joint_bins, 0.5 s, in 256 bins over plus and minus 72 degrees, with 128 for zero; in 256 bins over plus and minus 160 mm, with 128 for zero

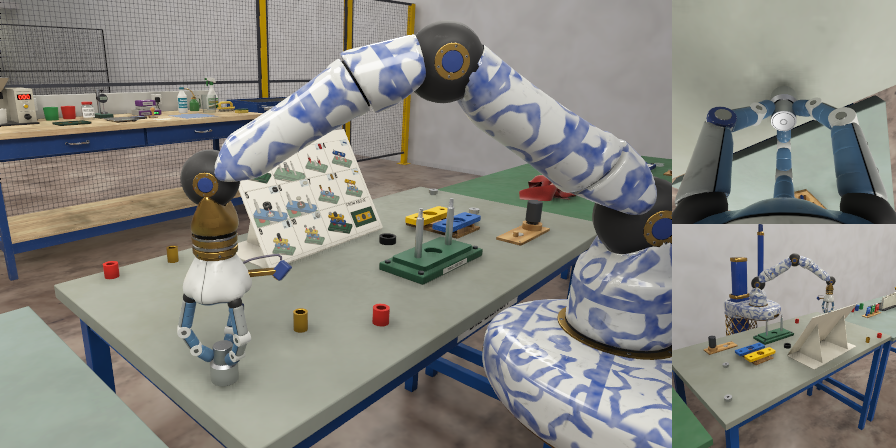R joints -35 49 2 74 -2 57 -73, 518 336 48, 0 -1 -100, -36 93 -1, 23, tips 0 -20 146, 17 10 146, -16 9 145. Torso joints 541. Base. Camera 17 772 442, 55 -78 -30, -82 -58 1

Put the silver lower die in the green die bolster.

131 118 128 138 128 128 126 14 128 129 128 127 128 128 129 128 128 128 128 128 128
